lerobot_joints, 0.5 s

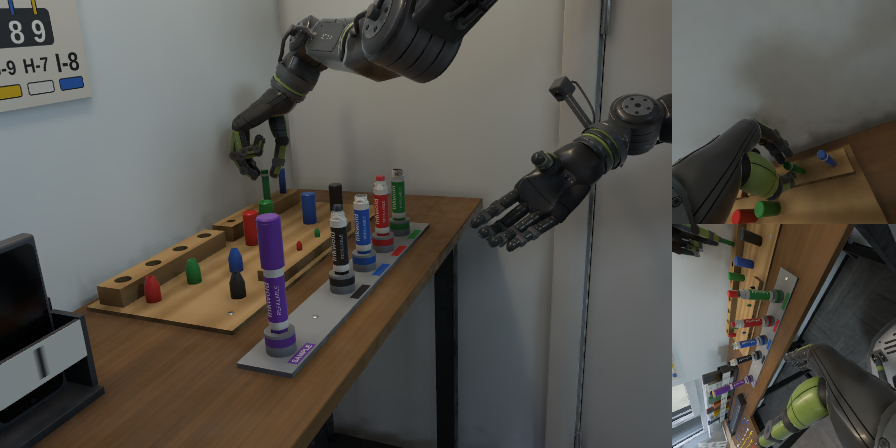R joints -22 11 -36 109 50 -36 75, 233 112 833, -6 100 8, 61 10 -79, 96, tips 15 -12 123, 21 106 124, 4 106 125, -13 107 122, -28 104 102. L joints 48 3 -34 50 -6 -73 64, 654 167 824, 0 0 -100, -81 -59 0, 17, tips 15 -31 124, 24 -63 125, 6 -62 125, -10 -40 66, -22 -39 59. Torso joints 476. Camera -161 775 1045, 70 -65 -30, -70 -71 -6
{"right_j1.pos": -21.7, "right_j2.pos": 11.3, "right_j3.pos": -36.0, "right_j4.pos": 109.1, "right_j5.pos": 50.4, "right_j6.pos": -36.1, "right_j7.pos": 75.1, "right_grip.pos": 100, "right_thumb_x.pos": 15.0, "right_thumb_y.pos": -12.0, "right_thumb_z.pos": 123.1, "right_index_x.pos": 21.1, "right_index_y.pos": 105.7, "right_index_z.pos": 124.2, "right_middle_x.pos": 4.0, "right_middle_y.pos": 106.2, "right_middle_z.pos": 125.3, "right_ring_x.pos": -12.5, "right_ring_y.pos": 106.7, "right_ring_z.pos": 121.6, "right_little_x.pos": -28.1, "right_little_y.pos": 104.4, "right_little_z.pos": 102.2, "left_j1.pos": 47.8, "left_j2.pos": 3.0, "left_j3.pos": -34.0, "left_j4.pos": 49.6, "left_j5.pos": -6.4, "left_j6.pos": -72.8, "left_j7.pos": 64.1, "left_grip.pos": 18, "left_thumb_x.pos": 14.8, "left_thumb_y.pos": -30.9, "left_thumb_z.pos": 124.4, "left_index_x.pos": 23.5, "left_index_y.pos": -63.4, "left_index_z.pos": 125.1, "left_middle_x.pos": 5.9, "left_middle_y.pos": -62.5, "left_middle_z.pos": 125.3, "left_ring_x.pos": -10.2, "left_ring_y.pos": -40.3, "left_ring_z.pos": 66.0, "left_little_x.pos": -21.7, "left_little_y.pos": -39.3, "left_little_z.pos": 59.4, "t1.pos": 476.1}

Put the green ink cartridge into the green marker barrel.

{"right_j1.pos": -21.7, "right_j2.pos": 11.3, "right_j3.pos": -36.0, "right_j4.pos": 109.1, "right_j5.pos": 50.4, "right_j6.pos": -36.2, "right_j7.pos": 75.1, "right_grip.pos": 100, "right_thumb_x.pos": 14.9, "right_thumb_y.pos": -11.9, "right_thumb_z.pos": 123.1, "right_index_x.pos": 21.1, "right_index_y.pos": 105.6, "right_index_z.pos": 124.3, "right_middle_x.pos": 3.9, "right_middle_y.pos": 106.2, "right_middle_z.pos": 125.3, "right_ring_x.pos": -12.6, "right_ring_y.pos": 106.7, "right_ring_z.pos": 121.6, "right_little_x.pos": -28.2, "right_little_y.pos": 104.3, "right_little_z.pos": 102.2, "left_j1.pos": 47.7, "left_j2.pos": 3.0, "left_j3.pos": -34.1, "left_j4.pos": 49.6, "left_j5.pos": -6.4, "left_j6.pos": -72.8, "left_j7.pos": 64.1, "left_grip.pos": 0, "left_thumb_x.pos": 14.9, "left_thumb_y.pos": -39.4, "left_thumb_z.pos": 124.4, "left_index_x.pos": 23.6, "left_index_y.pos": -55.8, "left_index_z.pos": 125.2, "left_middle_x.pos": 5.9, "left_middle_y.pos": -52.9, "left_middle_z.pos": 125.4, "left_ring_x.pos": -10.3, "left_ring_y.pos": -40.6, "left_ring_z.pos": 65.6, "left_little_x.pos": -21.5, "left_little_y.pos": -39.4, "left_little_z.pos": 59.4, "t1.pos": 476.1}
